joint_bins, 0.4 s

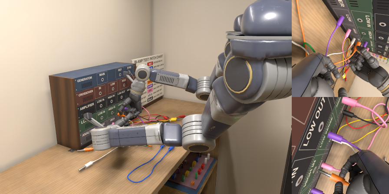R joints 53 52 -68 83 45 -85 134, 580 -276 908, 51 56 -66, -16 -69 -71, 2, tips 19 34 106, 19 57 107, 6 45 63, -10 43 56, -22 42 51. L joints -51 46 71 56 33 -89 46, 491 -178 951, -32 -90 30, -43 42 80, 11, tips 18 -28 106, 17 -66 108, 7 -43 75, -10 -40 66, -21 -39 59. Torso joints 613. Base. Camera 150 662 1311, 30 -91 -28, -95 -31 -1

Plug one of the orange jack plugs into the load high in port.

126 129 129 126 128 128 128 0 128 128 128 128 128 128 128 128 128 128 128 128 128 128 128 128 128 128 128 128 128 128 31 128 128 128 128 128 128 128 128 128 128 128 128 128 128 128 128 128 128 128
